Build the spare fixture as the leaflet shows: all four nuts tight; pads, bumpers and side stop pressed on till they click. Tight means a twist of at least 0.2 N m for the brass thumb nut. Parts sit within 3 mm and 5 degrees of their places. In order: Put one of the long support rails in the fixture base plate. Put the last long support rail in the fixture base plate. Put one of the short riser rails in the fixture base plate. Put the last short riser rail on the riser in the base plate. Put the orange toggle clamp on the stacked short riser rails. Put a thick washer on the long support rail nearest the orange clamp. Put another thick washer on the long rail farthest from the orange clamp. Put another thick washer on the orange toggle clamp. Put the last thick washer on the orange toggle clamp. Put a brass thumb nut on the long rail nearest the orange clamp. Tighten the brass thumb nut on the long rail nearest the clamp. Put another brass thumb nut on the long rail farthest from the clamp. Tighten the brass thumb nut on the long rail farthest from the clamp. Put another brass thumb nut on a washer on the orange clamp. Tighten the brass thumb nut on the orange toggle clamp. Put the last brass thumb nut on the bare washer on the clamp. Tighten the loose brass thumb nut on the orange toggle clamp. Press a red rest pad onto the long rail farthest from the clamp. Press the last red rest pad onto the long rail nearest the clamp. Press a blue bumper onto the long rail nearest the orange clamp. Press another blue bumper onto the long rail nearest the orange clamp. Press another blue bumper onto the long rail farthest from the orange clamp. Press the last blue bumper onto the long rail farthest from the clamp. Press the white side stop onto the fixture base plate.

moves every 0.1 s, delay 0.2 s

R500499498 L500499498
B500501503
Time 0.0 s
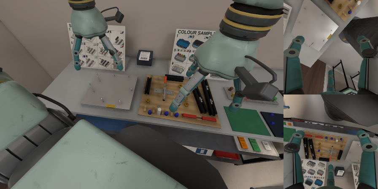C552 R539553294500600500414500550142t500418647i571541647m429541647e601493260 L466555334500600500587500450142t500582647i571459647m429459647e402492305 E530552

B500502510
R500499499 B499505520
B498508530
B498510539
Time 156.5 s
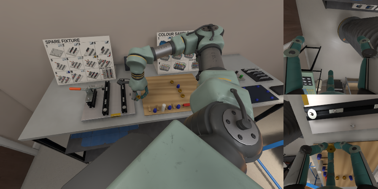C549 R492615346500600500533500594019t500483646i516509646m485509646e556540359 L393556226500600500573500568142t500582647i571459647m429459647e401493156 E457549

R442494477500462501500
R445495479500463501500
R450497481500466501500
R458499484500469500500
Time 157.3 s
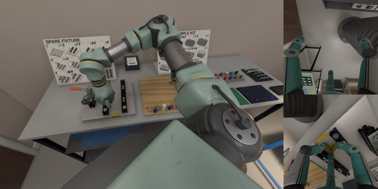C549 R457613333501600500451500587019t500483646i516509646m485509646e519535358 L393556226500600500573500568142t500582647i571459647m429459647e402493156 E457549

hold
hold
hold
hold
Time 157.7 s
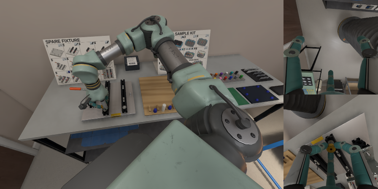C549 R452615331500600500435500576019t500483646i516509646m485509646e514535357 L393556226500600500573500568142t500582647i571459647m429459647e402493156 E457549

hold
R502499500
hold
hold
R502498500
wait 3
R501501500
R501503500
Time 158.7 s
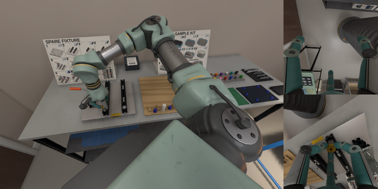C549 R452615331500600500435500576019t500483646i516509646m485509646e515535357 L393556226500600500573500568142t500582647i571459647m429459647e401493156 E457549

R502506499m515493493
R502507499
R502506499
R501505499
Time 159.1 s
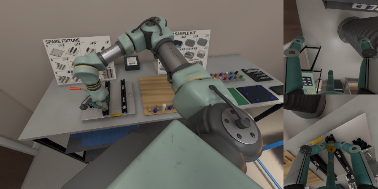C549 R452616331500600500435500576019t500483646i516509646m485509646e515536357 L393556226500600500573500568142t500582647i571459647m429459647e401493156 E457549

hold
R501501499
hold
hold
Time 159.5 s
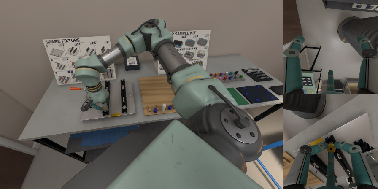C549 R452618331500600500435500576019t500483646i516509646m485509646e514538357 L393556226500600500573500568142t500582647i571459647m429459647e401493156 E457549

hold
R501500499t500518491i476487485m523488486
R501502499499504500500t500523487i470483478m529484479
R501502499499522500500t500523486i469483477m530484478
R501500499500543500500
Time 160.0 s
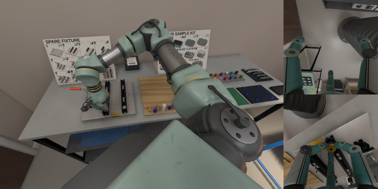C549 R452619331500600500436500577019t500484646i516509646m485509646e514538357 L393556226500600500573500568142t500582647i571459647m429459647e401493156 E457549

R500500499500557500500
R500500500500562500500
R500500500500563500500
R500500500500563500500
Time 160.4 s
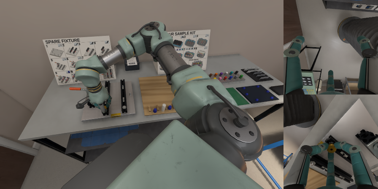C549 R452619331500600500473500596018t500485645i516509646m486509646e514541358 L393556226500600500573500568142t500582647i571459647m429459647e401493156 E457549

R500500501500563500500
R500500501500563500500
R501500501500563500500
R501500501500563500500
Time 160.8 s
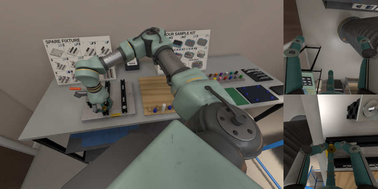C549 R452619331500600500558500581018t500485645i516509646m486508646e515547359 L393556226500600500573500568142t500582647i571459647m429459647e401493156 E457549

R501500501500563500500
R501500501500564500500
R502499501500564500500
R502500501500563500500
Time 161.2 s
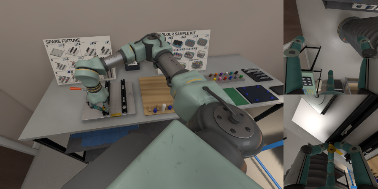C549 R451619331500600500599500515018t500485645i516509646m486508646e516552359 L393556226500600500573500568142t500582647i571459647m429459647e401493156 E457549

R502500501500563500500
R502500501500563500500t501521487m530486478
R503500500500563500500
R503500500500563500500
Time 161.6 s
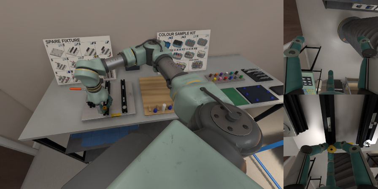C549 R451619331500600500585500448018t500485645i516509646m486508646e517556359 L393556226500600500573500568142t500582647i571459647m429459647e402493156 E457549

R503500500500563500500
R503500500500563500500
R503500499500562500500
R503500499500562500500
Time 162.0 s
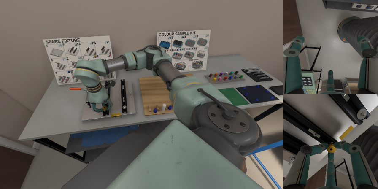C549 R451619332500600500512500401018t500485645i517509646m486509645e517564358 L393556226500600500573500568142t500582647i571459647m429459647e402493156 E457549

R503500499500563500500
R503500498500563500500
R502500498500563500500e497514496
R502500498500559500500
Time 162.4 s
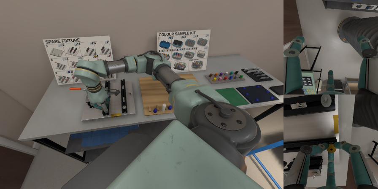C549 R452619332500600500438500422018t500485645i517509646m486509645e517570357 L393556226500600500573500568142t500582647i571459647m429459647e402493156 E457549

R502500498500540500500
R502500498500519500500
hold
Rt501521488i468484477m529486479
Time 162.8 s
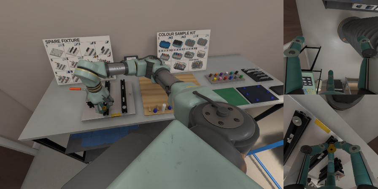C549 R452619332500600500403500474018t500485645i517509646m486509645e517573356 L393556226500600500573500568142t500582647i571459647m429459647e401493156 E457549

hold
Rt501516491i474488484m523489485
Rt500506497i491495496m509496496
Rt500499500i501500500m500501500
